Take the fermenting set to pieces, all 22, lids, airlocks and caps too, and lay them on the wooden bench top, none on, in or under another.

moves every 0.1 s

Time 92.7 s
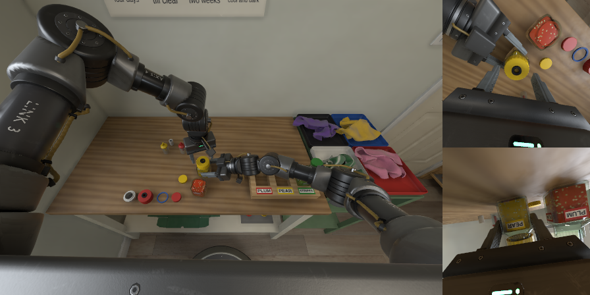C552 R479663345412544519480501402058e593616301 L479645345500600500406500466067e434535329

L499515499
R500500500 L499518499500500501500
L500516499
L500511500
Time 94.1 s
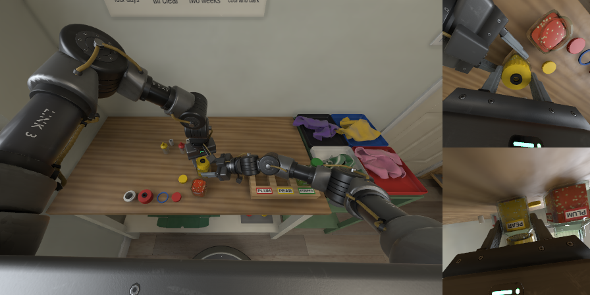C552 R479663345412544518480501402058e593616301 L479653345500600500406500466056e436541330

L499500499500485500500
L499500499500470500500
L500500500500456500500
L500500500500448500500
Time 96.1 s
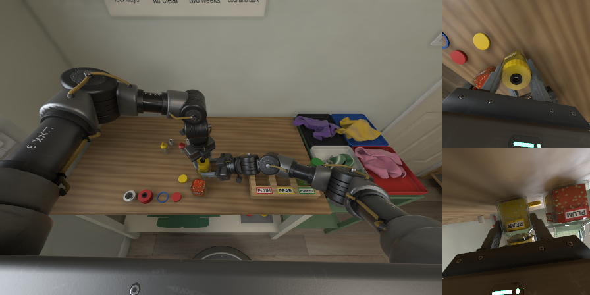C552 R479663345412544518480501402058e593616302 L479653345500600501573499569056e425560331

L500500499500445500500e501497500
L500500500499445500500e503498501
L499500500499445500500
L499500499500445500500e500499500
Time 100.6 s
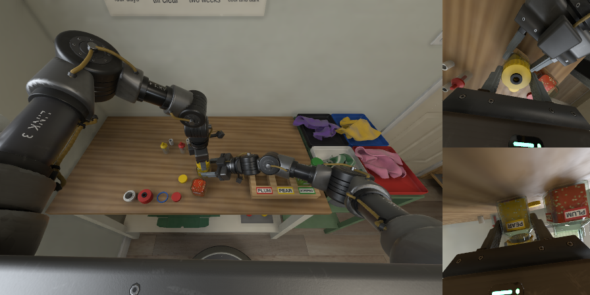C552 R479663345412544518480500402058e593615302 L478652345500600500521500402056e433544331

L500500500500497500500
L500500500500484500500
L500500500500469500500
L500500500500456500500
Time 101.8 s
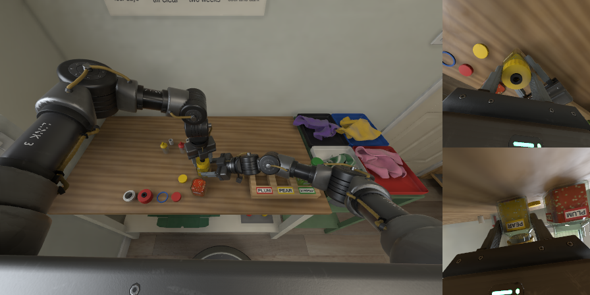C552 R479663345412544518480500402058e593615302 L479651345500600500592500539056e426555331

L499500500500443500500e496509499
L499500500500442500500e500499500
L499499500500444500500
L500500499500444500500e499503500
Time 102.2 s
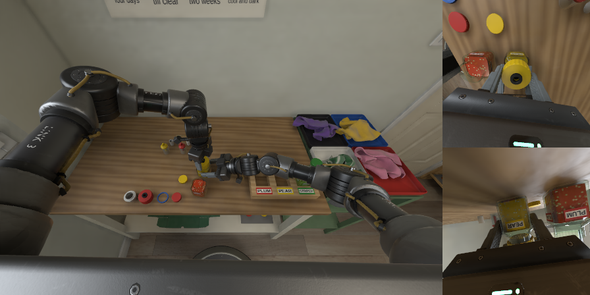C552 R479664345412544518480500402058e592616302 L478652345500600500527500596056e425559331

L500500500500444500500e500500500
L500500500500444500500
L500499499500443500500e502497501
L499499499500443500500
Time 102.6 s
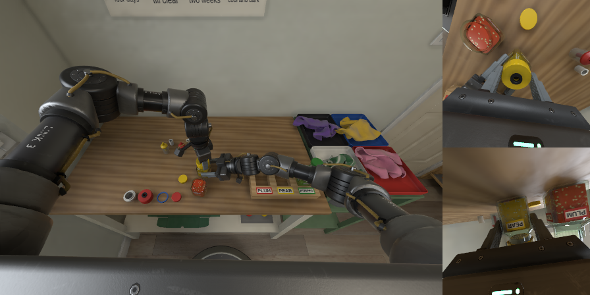C552 R479663345412544518480500402058e593616302 L479652345500600500460500591056e425559331

L499499499500444500500e500496500
L499500499500450500500e500497500
L500499499500459500500
L500498499500475500500
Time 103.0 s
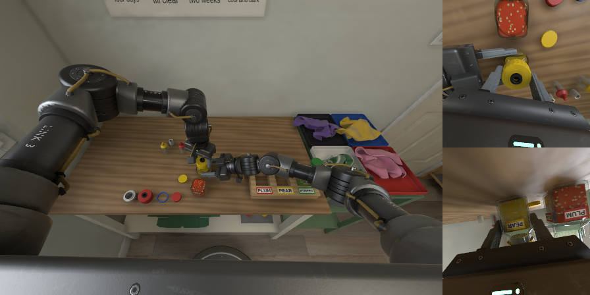C552 R479663345412544518480501402058e593615302 L478652345500600500408500539056e425558331

L500497500500490500500
hold
L500499500
hold
hold
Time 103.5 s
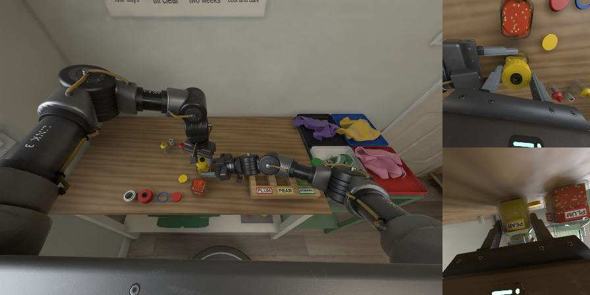C552 R479663345412544518480500402058e593616302 L478651345500600501407500536056e425558331

L500497500
L500494500
L500490500
L500486500e501482500
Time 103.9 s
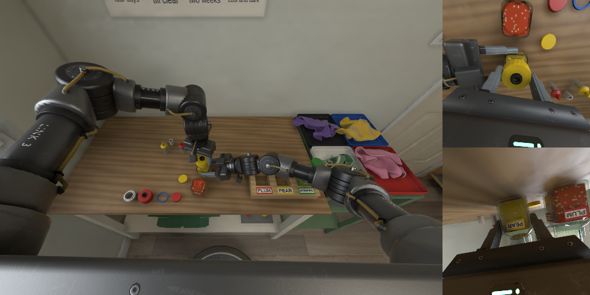C552 R479663345412544518480500402058e593616302 L478648345500600501407500536056e424557331

L497483499499501500500e499474500
L492483498499504500500
L479488496500509500500
L466492495500515500500
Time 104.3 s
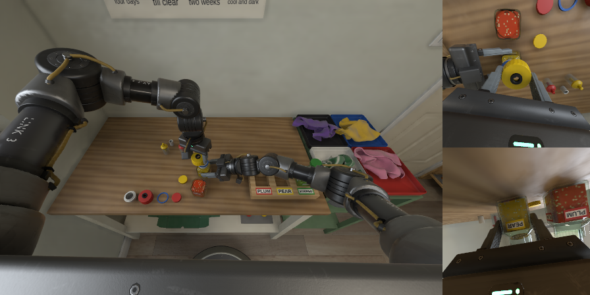C552 R479665345412544518480500402058e592616302 L475644344500600500409500541056e421550330

L453497494500520500500
L447504492500523500500e454494488
L446513491500524500500e455502486
L448519491499524500500e453513484
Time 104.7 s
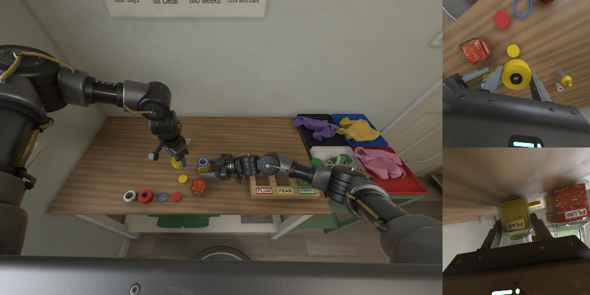C552 R479663345412544518480500402058e593616302 L452645341500600500429500570056e403547326

L449524492499524501500e457517484
L449526492500525501500e459516482
L451529492501525500500e463513481
L455532492500524500500
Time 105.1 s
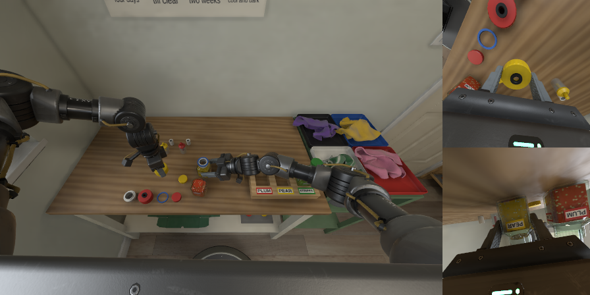C552 R479663345412544518480500402058e593616302 L434655338500600500453500588056e386554318

L463533494500522500500
L471534496500519500500
L483530497501512500500
L492522499501506500500
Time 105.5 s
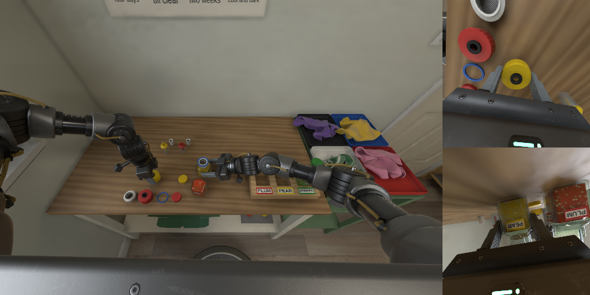C552 R479663345412544518480500402058e593616302 L422668336500600500477500597056e379561314

L498513499
L500508500500501500515
L500504500500500500510
hold
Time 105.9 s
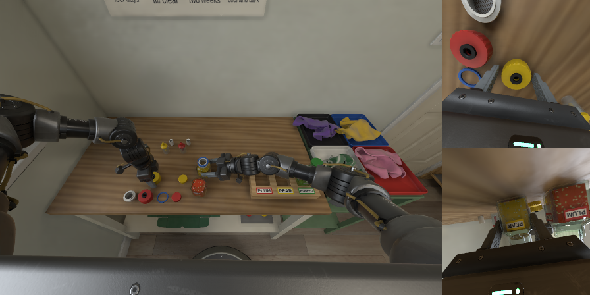C552 R479663345412544518480500402058e593616302 L422672335500600500479500598069e379564314

hold
hold
hold
L500495500
L501489500
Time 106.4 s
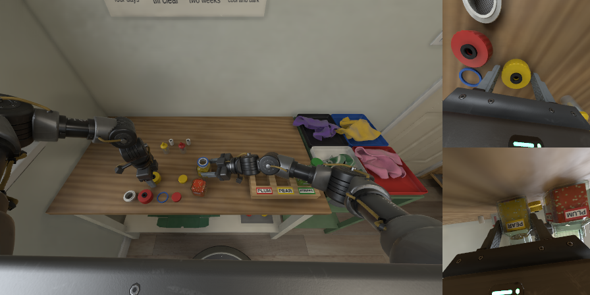C552 R479663345412544518480500402058e593616302 L422671336500600500479500598066e379563313

L502479500
L505470500500500500493e501478502
L512463502
L522461504
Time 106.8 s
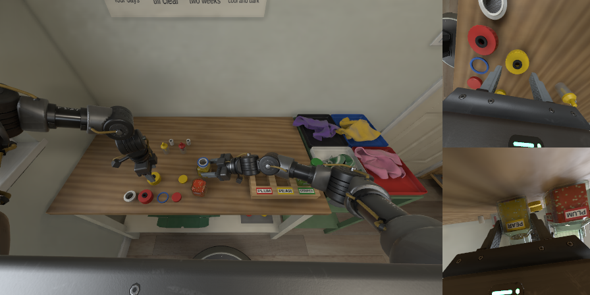C552 R479664345412544518480500402058e593616302 L425659336500600501478499598059e379556314

L532466505
L542471506
L549480507
L554486508e549489523
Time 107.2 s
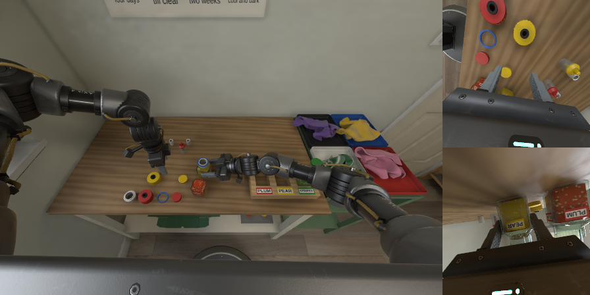C552 R479664345412544518480500402058e593616302 L442648339500600500478500598059e390549320

L554489509e551491521
L555489510
L552492508
L547496506
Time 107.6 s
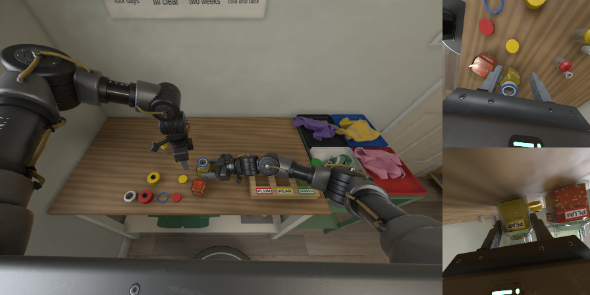C552 R479664345412544518480500402058e592616302 L463645342500600500478500598059e409547328

L543499506
L538502506
L528503504
L517502503
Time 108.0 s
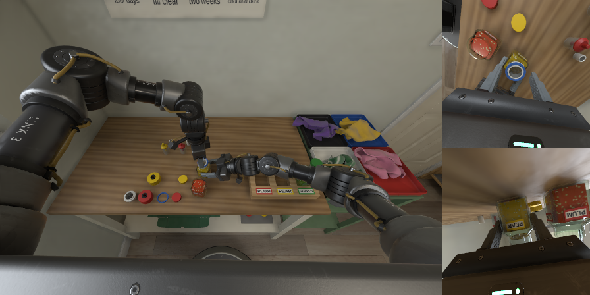C552 R479664345412544518480500402058e592616302 L477646344500600500478500598059e424549331

L508501501500500500500
hold
hold
hold
L499504501
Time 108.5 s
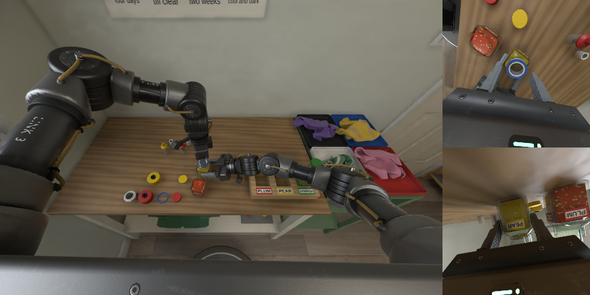C552 R479664345412544518480500402058e593616302 L479646345500600500479500598059e426550331

L499509501
L499513501
L500512501
L500507500
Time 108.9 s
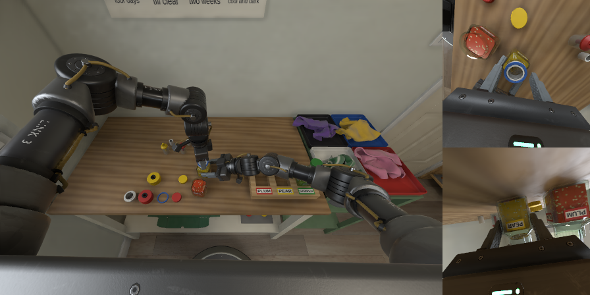C552 R479664345412544518480500402058e593616302 L478650345500600500479500598059e426553331

L500502500
hold
L500500500500500500484
hold
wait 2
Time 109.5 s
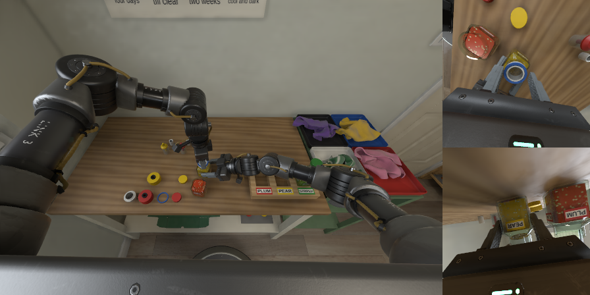C552 R479664345412544518480500402058e593616302 L478651345500600500479500598048e427553331

hold
hold
L500499500
L500497500
L500493500e500491500
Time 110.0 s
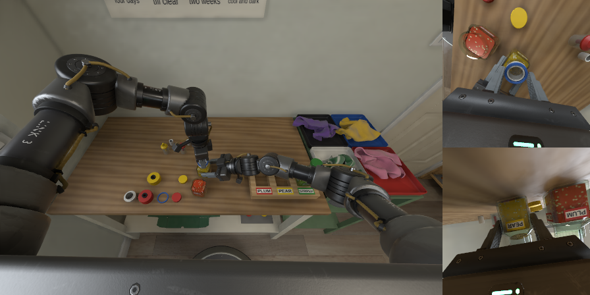C552 R479664345412544518480500402058e593616302 L478650345500600500479500598047e426553331

L500490500
L501490499
L500493499
L500495500
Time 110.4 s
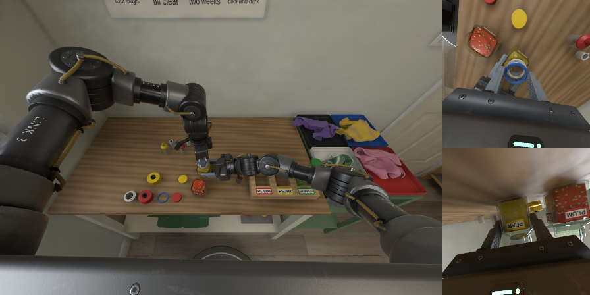C552 R479664345412544518480500402058e592616302 L478647345500600500479500598047e426550331

hold
hold
hold
L492499498
L482499496
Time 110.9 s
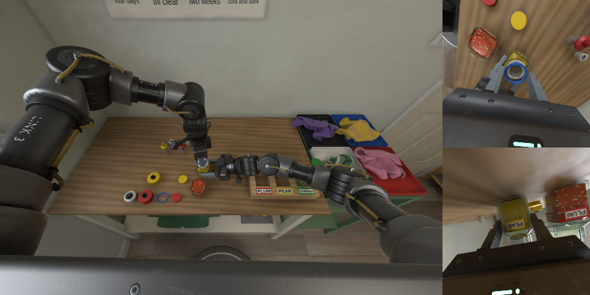C552 R479664345412544518480500402058e592616302 L476646345500600500479500598047e425549331

L466499493
L454501490
L447509488
L448519488e455508488
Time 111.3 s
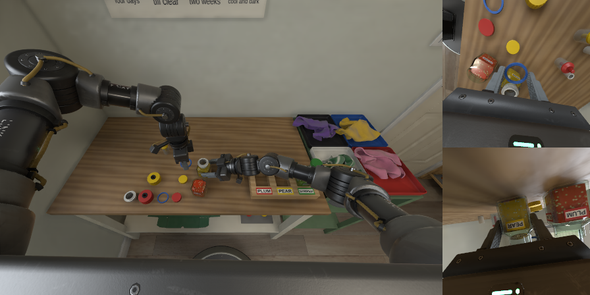C552 R479664345412544518480500402058e593616302 L458649341500600500479500598047e409550328

L452530489
L457536490
L464540492
L471541493
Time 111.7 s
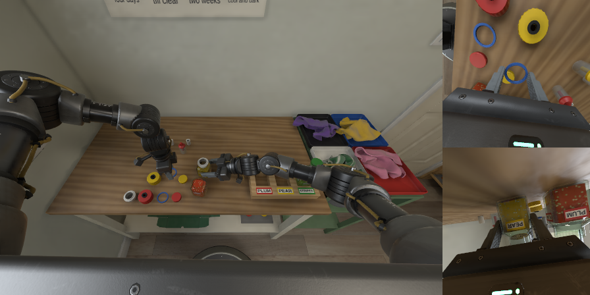C552 R479664345412544518480500402058e593616302 L442663337500600500479500598047e395557323

L483535496
L491527498
L498516500
L500509500501500500514
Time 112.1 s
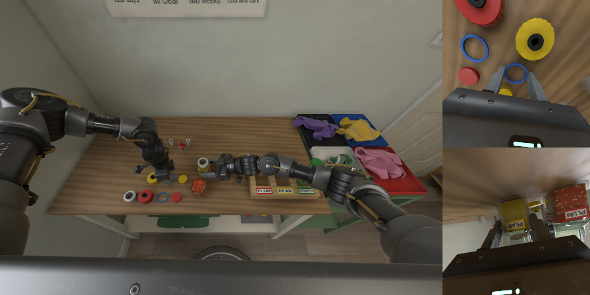C552 R479664345412544518480500402058e593616302 L438673336500600500479500598047e392566321

L501504500501500500510
hold
hold
hold
hold
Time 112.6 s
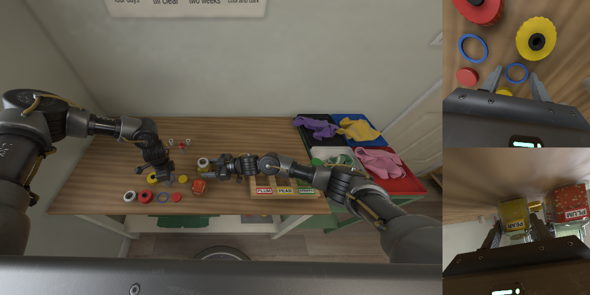C552 R479664345412544518480500402058e593616302 L439673336500600501479499598057e392567321

L500494500e500493501
L500487500e499488501
L502476501e501482502
L507466501
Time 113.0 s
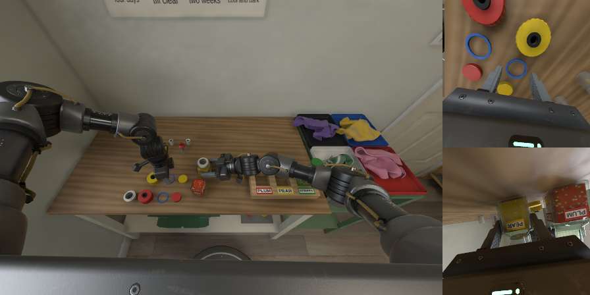C552 R479664345412544518480500402058e593616302 L439667336500600501479499598057e392562321

L517459504
L527457506
L539462509
L547469510e540479514
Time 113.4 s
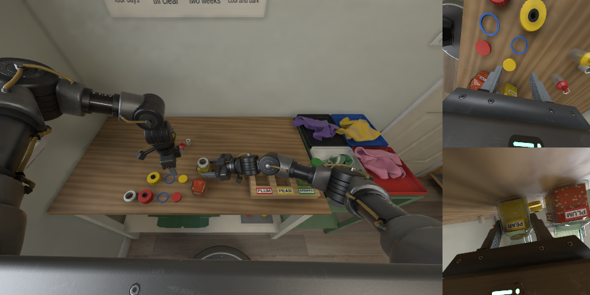C552 R479664345412544518480500402058e593616302 L451651339500600501479499598057e398552324

L551477511499500500500e546484514
L551484511e548490512
L548493510
L542500508
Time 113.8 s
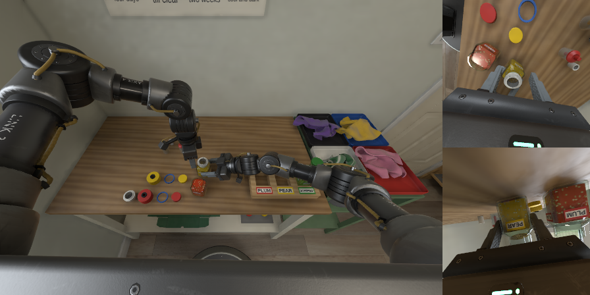C552 R479663345412544518480500402058e593615302 L471644343500600500479500598057e417547330

L531503507
L520502505
L510501502
hold
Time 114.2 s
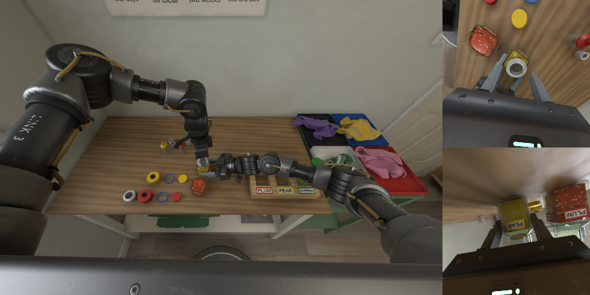C552 R479663345412544518480500402058e593615302 L479645345500600500479500598057e426548331

hold
hold
L499506500
L499511500
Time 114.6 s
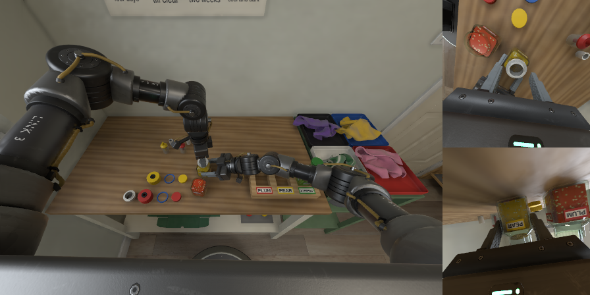C552 R479663345412544518480500402058e593615302 L478647345500600500479500598057e426549331

L499514501
L500512501
L500508500
hold
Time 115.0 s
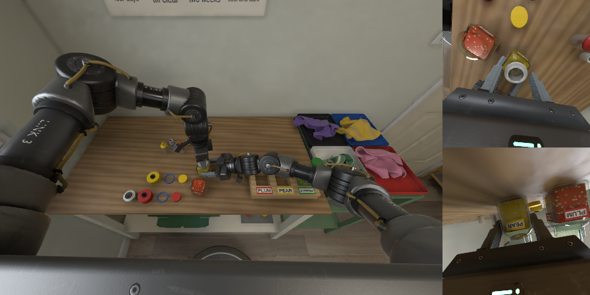C552 R479663345412544518480500402058e593615302 L478651345500600500479500598057e427552331

hold
R500500500500500500514 L499500500500500500485
hold
hold
hold
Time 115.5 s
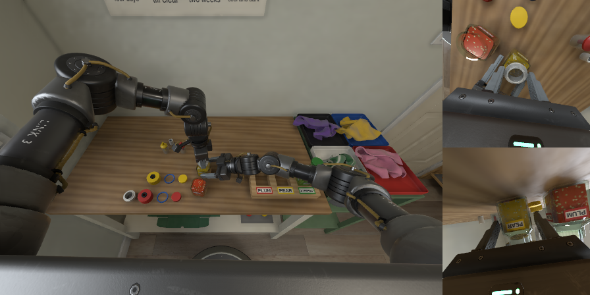C552 R479663345412544518480500402072e593615302 L478651345500600500479500598047e427553331

hold
hold
L500499500
L500497500
L500494500
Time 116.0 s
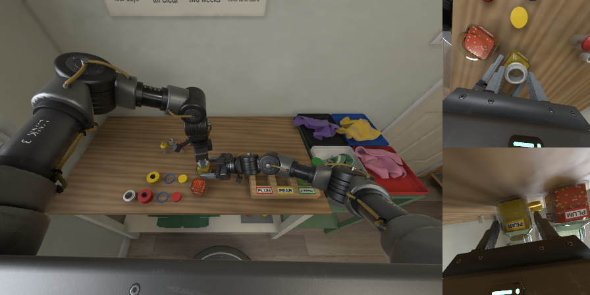C552 R479663345412544518480500402072e593615302 L478650345500600500479500598047e426552331

L500489500
L500486500
L500487500
L500491500
